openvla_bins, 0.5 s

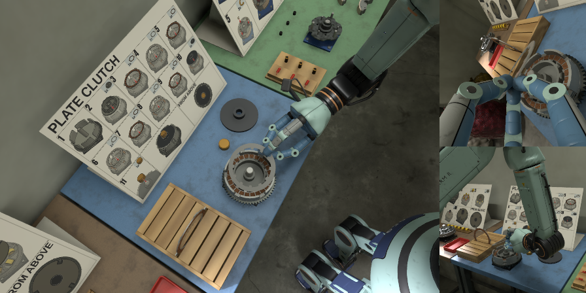R 110 9 661, -76 65 9, 23 14 96, 0, tips 0 -8 147, 5 5 146, -6 5 146. Base. Camera 747, -6 -41 -91

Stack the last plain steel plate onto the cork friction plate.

129 135 145 106 138 155 4 128 128 128 128 128 128 128 128 128 128 128 128
